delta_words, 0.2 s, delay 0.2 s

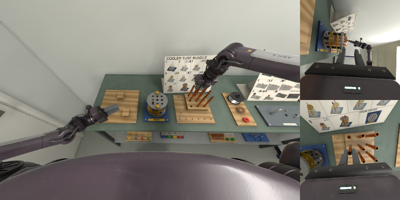R 321 508 441, 0 97 24, 100 0 -2, 13. L -197 512 288, 88 0 48, 0 -100 0, 28. Base. Head 0 56. Camera 1563, 0 83 56, 100 0 0

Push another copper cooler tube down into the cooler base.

R left 47 up 69 near 10 tipaway 0 close 5 L right 0 B500500500
